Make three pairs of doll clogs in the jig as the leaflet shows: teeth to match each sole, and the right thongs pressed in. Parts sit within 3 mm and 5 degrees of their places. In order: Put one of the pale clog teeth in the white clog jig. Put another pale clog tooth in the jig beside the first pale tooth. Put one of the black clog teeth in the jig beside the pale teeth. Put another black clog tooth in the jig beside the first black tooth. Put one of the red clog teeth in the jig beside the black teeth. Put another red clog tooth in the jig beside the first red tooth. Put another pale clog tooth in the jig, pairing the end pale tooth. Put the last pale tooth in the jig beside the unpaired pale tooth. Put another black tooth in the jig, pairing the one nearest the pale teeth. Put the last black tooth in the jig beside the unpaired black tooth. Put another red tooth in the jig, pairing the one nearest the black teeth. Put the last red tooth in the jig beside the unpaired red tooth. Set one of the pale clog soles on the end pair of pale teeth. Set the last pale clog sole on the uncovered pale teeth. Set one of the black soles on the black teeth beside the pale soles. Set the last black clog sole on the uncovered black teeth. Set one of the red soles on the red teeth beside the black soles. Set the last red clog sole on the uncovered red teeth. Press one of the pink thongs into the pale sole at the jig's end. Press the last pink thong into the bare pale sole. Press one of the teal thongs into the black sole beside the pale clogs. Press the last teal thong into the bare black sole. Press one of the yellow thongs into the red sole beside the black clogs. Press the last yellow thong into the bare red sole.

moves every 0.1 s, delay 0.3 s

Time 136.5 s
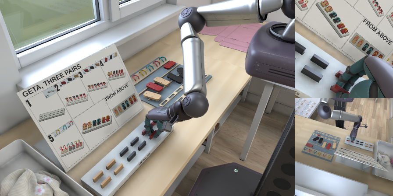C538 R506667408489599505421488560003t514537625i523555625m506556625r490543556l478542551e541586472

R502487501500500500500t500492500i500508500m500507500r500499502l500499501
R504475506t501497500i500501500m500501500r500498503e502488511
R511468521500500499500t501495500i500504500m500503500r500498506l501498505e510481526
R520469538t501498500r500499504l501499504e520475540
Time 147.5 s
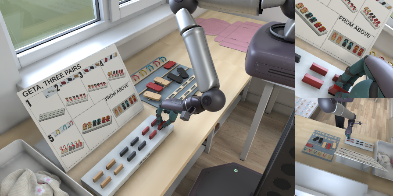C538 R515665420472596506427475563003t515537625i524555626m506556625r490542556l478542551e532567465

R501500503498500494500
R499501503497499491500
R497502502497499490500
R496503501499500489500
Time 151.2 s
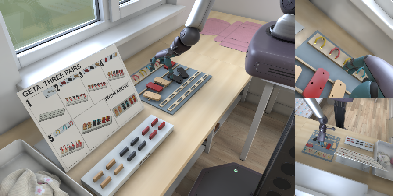C538 R517657497500600501420499561094t515492624i523602625m507601625r490540566l479539559e575527504

hold
hold
hold
hold
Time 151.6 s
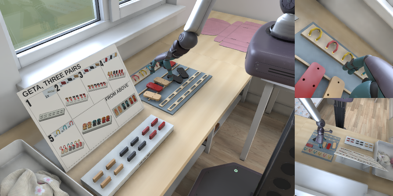C538 R518663501500600501420500561094t515492624i523602625m507601625r490540566l479539559e575533505

R501505500
R501511500
R501515500
R501514500499500500500
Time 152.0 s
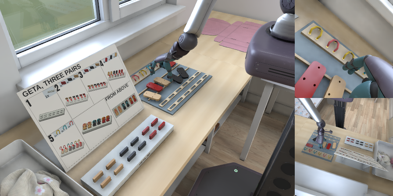C538 R518664501500600501421500561094t515492624i523602625m507601625r490540566l479539559e575534506

R501512499
R501511499
hold
hold
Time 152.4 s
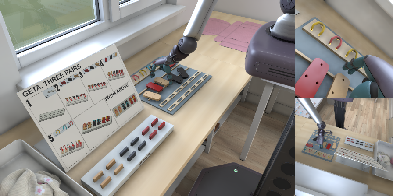C538 R518669501500600500420500561094t515492624i523602625m507601625r490540566l479539559e575538506

hold
Rt500506500i500495500m500495500
hold
Ri500495500m500495500
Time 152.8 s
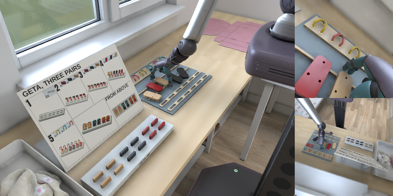C538 R518671501500600500421500561094t515492624i523602625m507601625r490540566l479539559e575540507

Rt500505500i500495500m500495500
Rt500506500i500495500m500495500
Rt500506500i500495500m500495500
Rt500501500i501500500m500499500
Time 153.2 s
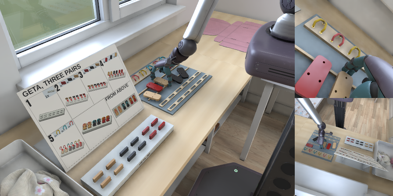C538 R518671501500600500421500561081t515499624i523595625m506595625r490540566l479539559e575540507

Rt500506501i500498501m500498500
Rt500512501i500496501m500496500r500500497l500500498
Rt500515501i499493501m500494500
Rm500493499l501500497
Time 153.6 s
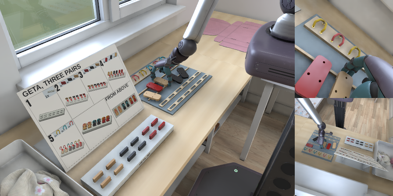C538 R518671501500600500421500561078t515500624i524593625m506593625r490540566l479539559e575540507

Rt501513500r500500497
Rl501501498
Rm500493500r500500497l500500498
Rr500500497l500500498
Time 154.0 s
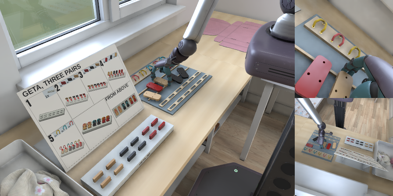C538 R518671501500600500421500561075t515502625i523593626m507593625r490540563l479539557e575540507

hold
Rr500501497l500501498
R501493500
R500481499e503483498
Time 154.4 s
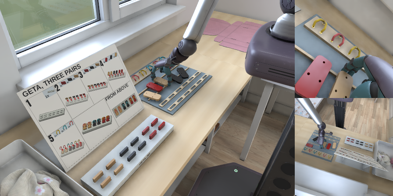C538 R518671501500600500421500561075t515502624i523593626m507593625r491540560l479540554e575540507

R500466493i500493500r499501499l500501498e502469494
R500454483e500457489
R500456467e493459485
R500469449r500501499e484474484
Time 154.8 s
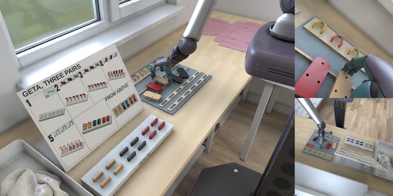C538 R518667501500600500421500561075t515502624i523593626m507593625r490541557l479541552e575536506

R499484435e474493484
R497495429500499500500
R493498428
R489500429
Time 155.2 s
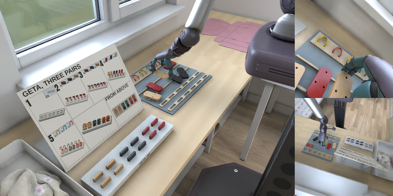C538 R517655487500600500421500561075t515502624i524592625m507593625r490542556l478541551e572526501

R483500429e455516474
R477500431e454517469
R473499431e455519465
R470499432e456517461
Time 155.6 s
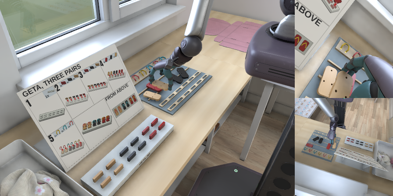C538 R515655467500600500420500560075t515502624i524592625m507593625r490542556l478541551e562529496

R468499431e458518458
R468499432
R468499432499499500500
R469499433e468517453
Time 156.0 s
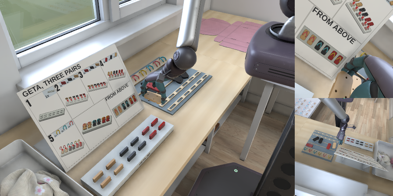C538 R506655444500600500420500560075t515502624i524592625m507593625r490542556l478541551e547535485

R469499433e471518451
R469498433500500501500e474519451
R469498433
R469498434
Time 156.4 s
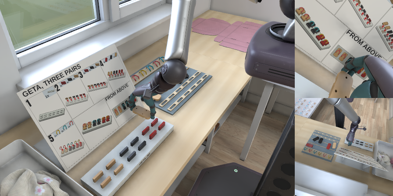C538 R493655419500600500420500560075t515502624i524592625m507593625r490542556l478541551e532541466

R469499434
R469499434499500501500e486520445
R469499434e489522445
R469499435
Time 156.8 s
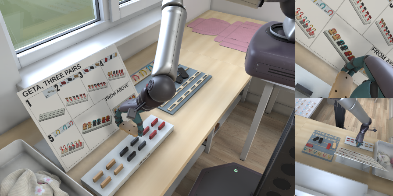C538 R483655397500600500420500560075t515502624i524592625m507593625r490542556l478541551e525547449

R470501438
R472503442500499501500
R477507452
R484513466
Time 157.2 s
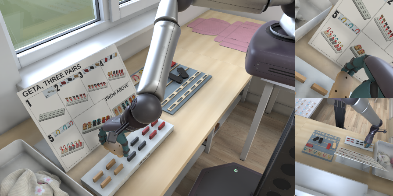C538 R472655376500600499420500560075t515502624i524592625m507593625r490542556l478541551e522554431

R491518480
R496520490499500501500
R499517496
R501511498
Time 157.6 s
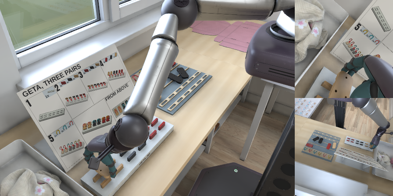C538 R466658363499600500419500559075t515502624i524592625m507593625r490542556l478541551e523559418

hold
hold
hold
hold
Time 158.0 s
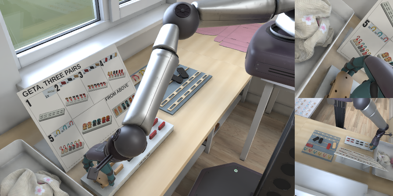C538 R465663361499600499419500559075t515502624i524592625m507593625r490542556l478541551e524564414

hold
hold
R502498502
hold
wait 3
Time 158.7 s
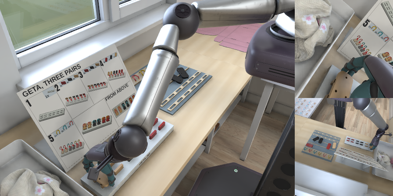C538 R465664361499600499419500559075t515502624i524592625m507593625r490542556l478541551e524564414

R501502500502500499500
R501504500503500497500
R501505500
R501504500
R500503501
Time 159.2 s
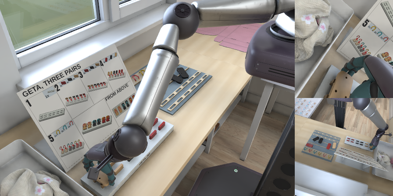C538 R465664361500600500419500559075t515502624i524592625m507593625r490542556l478541551e524565413

R499501502
R498501503
R497501503
hold
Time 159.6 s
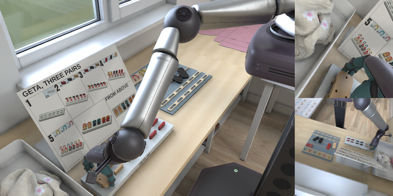C538 R465665361501600501419500559075t515502624i524592625m507592625r490542556l478541551e525566412

R500502501
R503501500
R504500499
R504500499
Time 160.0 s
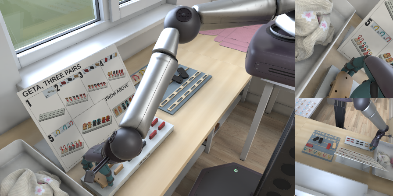C538 R464666362502600501419500559075t515502624i524592625m507592625r490542556l478541551e525566412

hold
hold
hold
Rt501507500i499497500m500497500
